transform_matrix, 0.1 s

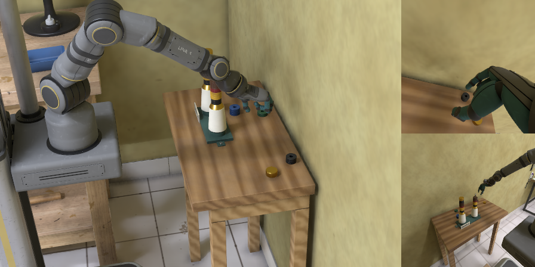R 568 -22 157, 12 36 -93, 94 -35 -1, 28, tips 13 11 104, 13 67 105, 6 36 62. Base. Camera 172 -1542 1129, 13 82 -55, 98 -18 -5
matrix: 0.330 0.936 0.124 0.568 0.865 -0.353 0.356 -0.022 0.377 -0.010 -0.926 0.157; gripper: 0.028; thumb: 0.013 0.011 0.104; index: 0.013 0.067 0.105; middle: 0.006 0.036 0.062
base: 0.000 0.000 0.000

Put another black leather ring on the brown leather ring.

matrix: 0.473 0.860 0.191 0.603 0.799 -0.510 0.318 -0.057 0.371 0.002 -0.929 0.121; thumb: 0.013 0.010 0.104
